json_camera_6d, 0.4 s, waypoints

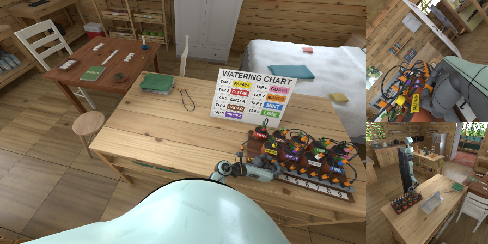R 444 184 714, 78 -44 45, 62 62 -48, 1, tips 24 41 129, 25 68 130, 8 54 76, -14 51 68. Base. Camera 1575, 0 -61 -79
{"arm": {"position": [0.444, 0.184, 0.714], "rotation": [0.068, -0.651, -0.756, 0.622, 0.620, -0.478], "gripper": 0.001, "thumb": [0.024, 0.041, 0.129], "index": [0.025, 0.068, 0.130], "middle": [0.008, 0.054, 0.076], "ring": [-0.014, 0.051, 0.068]}, "base": [0.000, 0.000, 0.000]}

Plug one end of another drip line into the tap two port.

{"arm": {"position": [0.442, 0.187, 0.714], "rotation": [0.068, -0.650, -0.757, 0.621, 0.621, -0.478], "gripper": 0.000, "thumb": [0.025, 0.047, 0.127], "index": [0.025, 0.062, 0.127], "middle": [0.008, 0.053, 0.077], "ring": [-0.014, 0.051, 0.068]}, "base": [0.000, 0.000, 0.000]}
